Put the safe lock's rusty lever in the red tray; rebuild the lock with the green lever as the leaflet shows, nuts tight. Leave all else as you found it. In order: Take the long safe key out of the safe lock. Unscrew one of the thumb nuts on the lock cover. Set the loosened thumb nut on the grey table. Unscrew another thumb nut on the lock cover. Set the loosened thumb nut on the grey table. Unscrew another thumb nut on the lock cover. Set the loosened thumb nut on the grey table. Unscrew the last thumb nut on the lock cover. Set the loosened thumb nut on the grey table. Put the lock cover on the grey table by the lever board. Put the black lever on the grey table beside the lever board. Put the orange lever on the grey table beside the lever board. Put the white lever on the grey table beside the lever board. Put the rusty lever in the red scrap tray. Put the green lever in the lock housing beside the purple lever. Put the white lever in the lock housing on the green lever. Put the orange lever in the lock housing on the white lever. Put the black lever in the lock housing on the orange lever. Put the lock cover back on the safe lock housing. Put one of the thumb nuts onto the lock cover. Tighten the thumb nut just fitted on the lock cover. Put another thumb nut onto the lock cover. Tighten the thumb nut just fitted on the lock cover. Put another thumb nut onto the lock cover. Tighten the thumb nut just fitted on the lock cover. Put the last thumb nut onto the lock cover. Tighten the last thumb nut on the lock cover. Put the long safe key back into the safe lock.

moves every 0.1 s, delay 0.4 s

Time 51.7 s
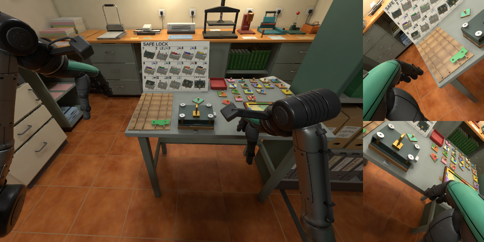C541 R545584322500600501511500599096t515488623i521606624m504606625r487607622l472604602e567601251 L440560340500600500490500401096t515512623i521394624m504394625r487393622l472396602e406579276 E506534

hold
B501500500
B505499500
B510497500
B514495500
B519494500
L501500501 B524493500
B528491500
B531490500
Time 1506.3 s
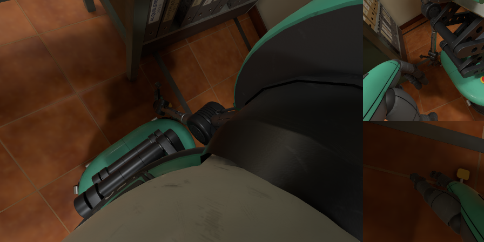C570 R527723292440579510578555530039t569588587i534639601m505645611r478641602l452618589e554593255 L430566218510598485418500442049t515485624i524421625m507421625r490460566l479461559e420499135 E460562

R500491500m503499502e513497494
Rm502497505e507498497
hold
hold
Rm501500500
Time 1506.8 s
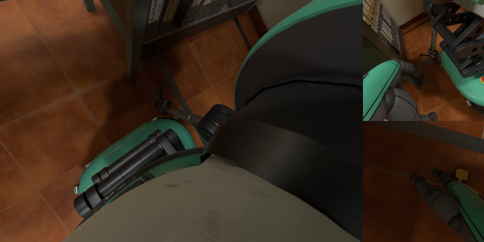C570 R528719292438578509576558530050t569588587i534645594m504660593r477648594l451623583e562592252 L430566218510598485418499442049t515485624i524421625m507421625r490460566l479461559e420498135 E460562

R500500500500501500500
R503500503500503500500
R508499510499508500500
R515499517498515500500e498500503
R521499522497521501500e495501503
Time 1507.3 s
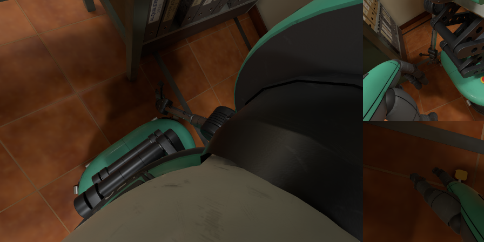C570 R528719292437577509576558529049t569588587i535646593m506657597r477647595l450624582e563592252 L430566218510598485418499442049t515485624i524421625m507421625r490460566l479461559e420498135 E460562

R526499523496526503500e495501503
R530498524496530504500e495501504
R531497522495533506500e495501504
R530496518495534508500e495501504
R528496514495534510500e495501503
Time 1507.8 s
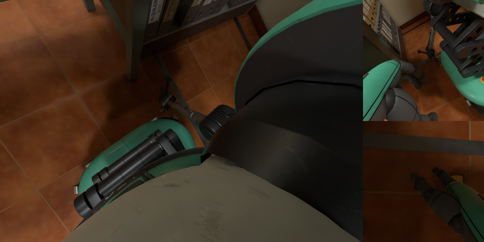C570 R536718301441577524580560503049t569588587i535646593m506657597r477647595l450624582e562592253 L430566218510598485418499442049t515485624i524421625m507421625r490460566l479461559e420498135 E460562

R525496511496532511500e496501503
R521496509498529511500e497501502
R517496507499524510500e497501501
R513496505500519509500e497501501
R509497504501513506500e498500501
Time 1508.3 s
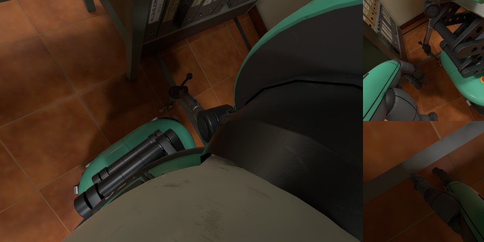C570 R552716312452572551555569454049t569588587i535646593m506657597r477647595l450624582e559592255 L430566218510598485418499442049t515485624i524421625m507421625r490460566l479461559e420498135 E460562

R505499502500507503500e499500501
hold
hold
hold
R499500498500497500500
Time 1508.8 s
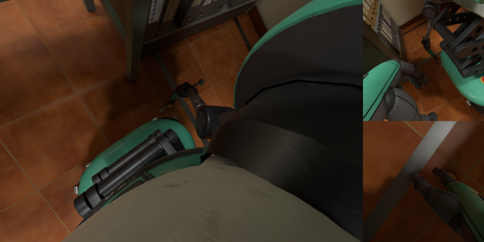C570 R559715315461566564529575440049t569588587i535646593m506657597r477647595l450624582e558593255 L430566218510598485418499442049t515485624i524421625m507421625r490460566l479461559e420498135 E460562

R498500495500494500500
R497500494500491500500
R496501494501490500500
R495501495501490500500
R495501494500490500500
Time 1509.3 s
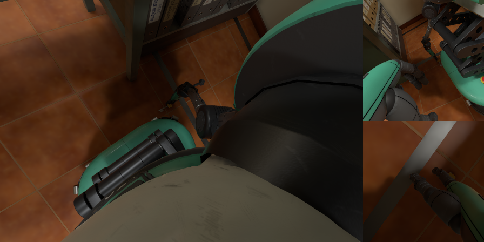C570 R558715314458566562531575441049t569588587i535646593m506657597r477647595l450624582e559592255 L430566218510598485418499442049t515485624i524421625m507421625r490460566l479461559e420498135 E460562

R497500494500491500500
R498501495500492500500
R499503497
R499504499500498500500
R499505499
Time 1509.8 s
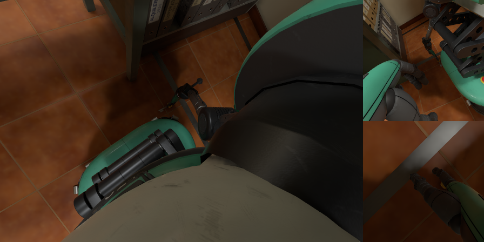C570 R556715311448566554541575448049t569588587i535646593m506657597r477647595l450624582e560592254 L430566218510598485418499442049t515485624i524421625m507421625r490460566l479461559e420498135 E460562

R500505500
R500504501
R501503501
R500503500
R500503499
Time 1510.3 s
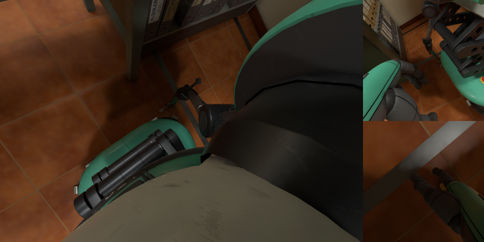C570 R555717310445566552543575450049t569588587i535646593m506657597r477647595l450624582e560592258 L430566218510598485418499442049t515485624i524421625m507421625r490460566l479461559e420498135 E460562

hold
R500502498500500501500m500499501
hold
R499501498
Rm501501499
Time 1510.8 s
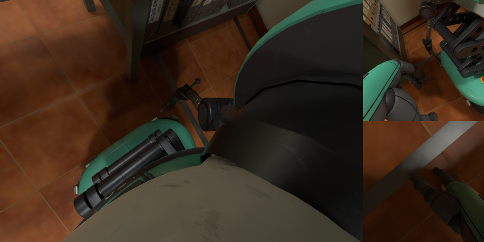C570 R555719310446567551544574450049t569588587i535646593m505657598r477647595l450624582e560592262 L430566218510598485418500442049t515485624i524421625m507421625r490460566l479461559e420499135 E460562

R496500496
R495500495502500503500m502501498
R494500494502500504500
R495500494m500502497
R494499494501500503500m498503496
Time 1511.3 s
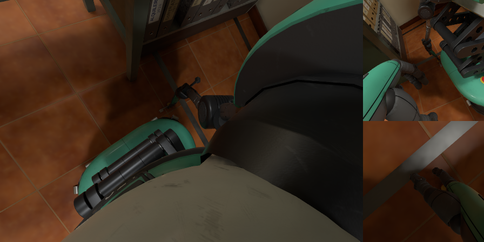C570 R556719311447568550545573448048t569588587i535646593m505656599r477647595l450624582e560592263 L430566218510598485418500442049t515485624i524421625m507421625r490460566l479461559e420498135 E460562

R494499493501500504500m496503495
R494499494m495503495
R495499494500501503500
R495500495m494502496
Rm493502495
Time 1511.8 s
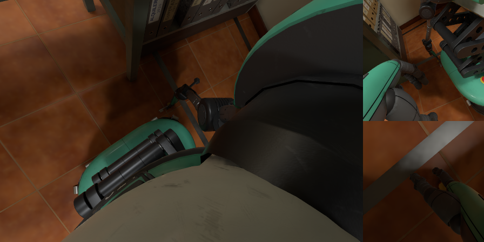C570 R554719309445567550544574448048t569588587i535646593m511657598r477647595l450624582e560592260 L430566218510598485418500442049t515485624i524421625m507421625r490460566l479461559e420498135 E460562

Rm493502494
Rm492503493
hold
R498501498m495502497
R499501499
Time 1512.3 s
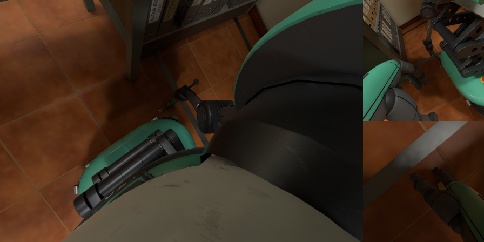C570 R553719308445567550543574448049t569588587i535646593m508658597r477647595l450624582e559592259 L430566218510598485418500442049t515485624i524421625m507421625r490460566l479461559e420498135 E460562

R499502499m498500501
R499503498m499498504
R499503497m500497505
Rm501497506
Rm502497506
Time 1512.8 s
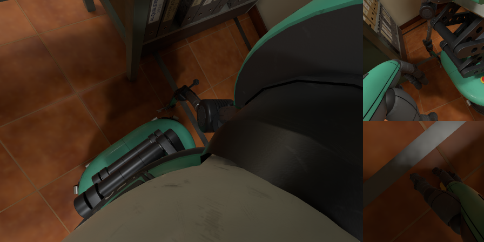C570 R553719308445567550542574448050t569588587i535646593m502660592r477647595l450624582e559592261 L430566218510598485418500442049t515485624i524421625m507421625r490460566l479461559e420498135 E460562

hold
Rm504497504
R496500496
R495500495m505498503
R494501495m506498503
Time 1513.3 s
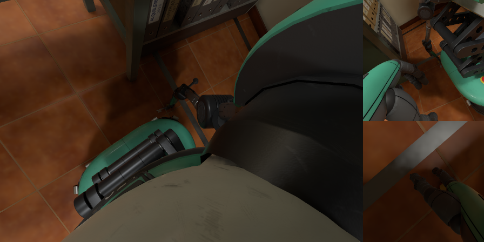C570 R553720308447570548544571445049t569588587i535646593m500658597r477647595l450624582e559592263 L430566218510598485418500442049t515485624i524421625m507421625r490460566l479461559e420499136 E460562

R493500494m507498503
R494500494m507497503
Rm508497503
hold
Rm506495506
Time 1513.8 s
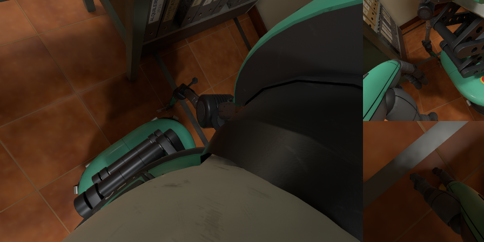C570 R552720308446571546546570446049t569588587i535646593m502658597r477647595l450624582e558592263 L430566218510598485418500442049t515485624i524421625m507421625r490460566l479461559e420499136 E460562

hold
R500499495m506494507
R504496495m506494508
R507493496m506494508
R506491499
R502490501506499504500m502500500
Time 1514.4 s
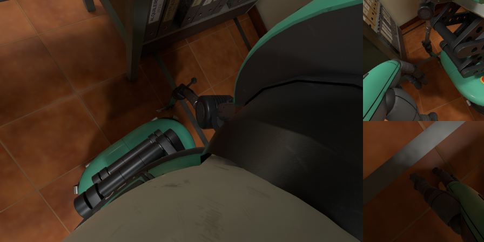C570 R551720308446570546546570446050t569588587i535646593m505659595r477647595l450624582e558593263 L430566218510598485418500442049t515485624i524421625m507421625r490460566l479461559e420499136 E460562

R501493500m496503496
R499496500503500500500m495504495
R499498500503501499500
R498498500503501499500
R498499501503501499500
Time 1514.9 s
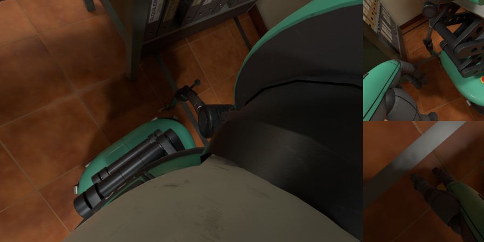C570 R554717306445567550542574448047t569588587i535646593m510653602r477647595l450624582e560592254 L430566218510598485418499442049t515485624i524421625m507421625r490460566l479461559e420498135 E460562

R498499500503501498500
R498499500503501498500
R499500500e502499498
R499501500501501499500e505499502
R499503499e504500504
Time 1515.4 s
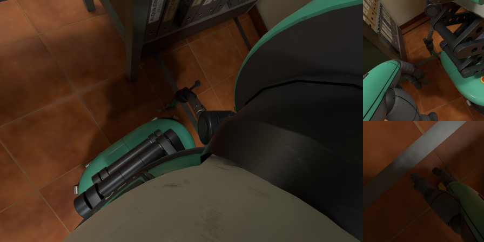C570 R553716307446565554543576451048t569588587i535646593m506657598r477647595l450624582e559592251 L430566218510598485418499442049t515485624i524421625m507421625r490460566l479461559e420498135 E460562

R499504499e501500506
R500505500
R501504500
R500503500
hold
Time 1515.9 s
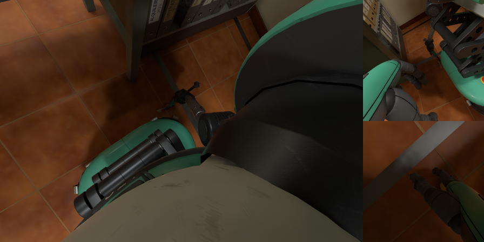C570 R552717307449565556544576452048t569588587i535646593m506657598r477647595l450624582e560592252 L430566218510598485418499442049t515485624i524421625m507421625r490460566l479461559e420498135 E460562

hold
hold
hold
R500501499i499497504m501497504r501497503l501497504
R500502499t499500500m500498503r501500500l501499501
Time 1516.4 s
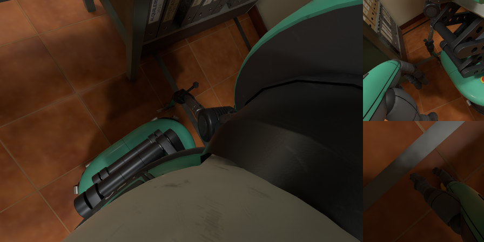C570 R553718307449565556544576452048t569588587i535646593m505657598r477647595l450624582e560592255 L430566218510598485418500442049t515485624i524421625m507421625r490460566l479461559e420499135 E460562

R500503498t499501500i499495507m501495506r500499501l501499502
R498504498t498501499i499493508m502494507r500499501l501496504
R497503498t498502499
Rt499501500m503494506r500499501
Rt502498501i501505494m503498503r500503496l499502498
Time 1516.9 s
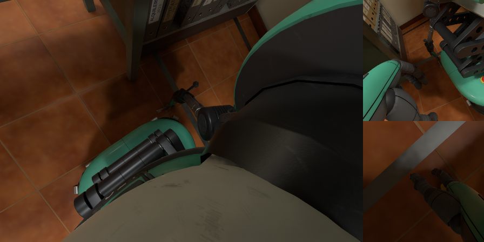C570 R553719308450567555545574450046t568588587i534643597m503655600r478644599l451622584e559593257 L430566218510598485418500442049t515485624i524421625m507421625r490460566l479461559e420499136 E460562

Rm503496504l499503497
Rm502495506
R499500492m502496505r499505494
R497500491m503496505r499506493
R496500490r499506492
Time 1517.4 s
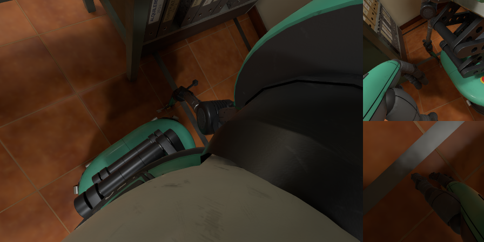C570 R553719309451569553544573447045t568589587i533640601m504657598r478641603l452620587e559593260 L430566218510598485418500442049t515485624i524421625m507421625r490460566l479461559e420499136 E460562

R496500490m501495505r499503495
R496500490507497502500m498494506r500500499
R495500490m497494506r500499500
R495501489m496495505
R494501490m495496504r500503496
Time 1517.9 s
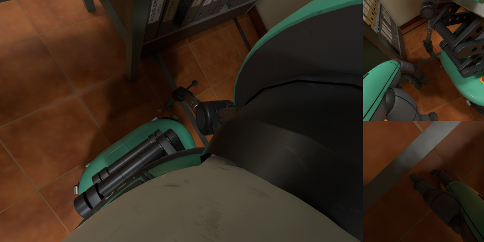C570 R552720308451569554544573447047t569587587i534642597m509656599r478645597l451621586e558593259 L430566218510598485418500442049t515485624i524421625m507421625r490460566l479461559e420499136 E460562

Rm493496504r500502497
R497501491m490496504
Rm488496504
Rm486496504r499504495
Rm485495505r499505493
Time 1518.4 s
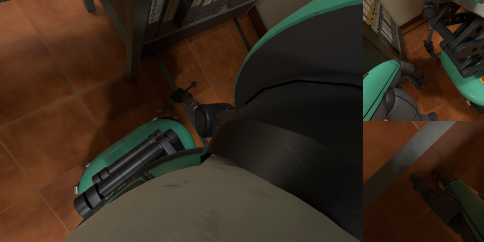C570 R551719307451568555543573447047t569587587i534642597m516656598r478642601l451621586e558593257 L430566218510598485418500442049t515485624i524421625m507421625r490460566l479461559e420499136 E460562

Rm484492510r499505493
Rm483491511r499504494
Rm482491512r500504494
Rm481489513r500504494
Rm480488515r500501499
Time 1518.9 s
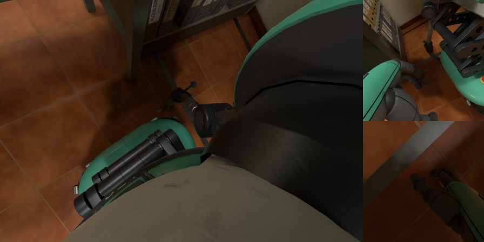C570 R551719308451568555543574448048t569587587i534642597m515659593r477644599l451621586e557593258 L430566218510598485418500442049t515485624i524421625m507421625r490460566l479461559e420499136 E460562

Rm480487516r500499500
Rm480485518
Rm479482519
Rm478481519
Rm478480520r500501500
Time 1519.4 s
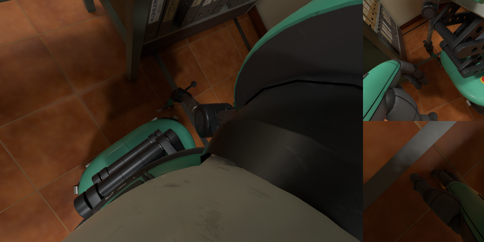C570 R551719308451568555543574448048t569587587i534642597m512659594r477645598l451621586e558593258 L430566218510598485418500442049t515485624i524421625m507421625r490460566l479461559e420499136 E460562

R496502487m477478520
R493502485505493502500m477477521
R491501483504490503500m477477520
R489501482504489503500m476475521
R489502483504489503500m476474521
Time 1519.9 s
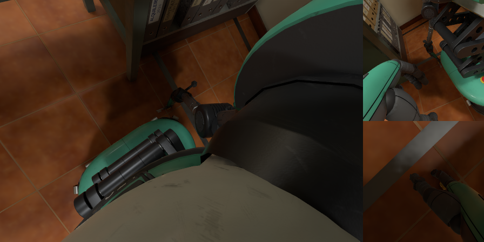C570 R552719308452568555544573448048t569587587i534642597m510657597r477645597l451621586e558593257 L430566218510598485418500442049t515485624i524421625m507421625r490460566l479461559e420499136 E460562

R488502483504489504500m475474519
R488503483504489504500m475474519
R488503483504490504500m474473520
R488503482503491504500m474472521
R500501500500500501500i500501499r500500499l500501499
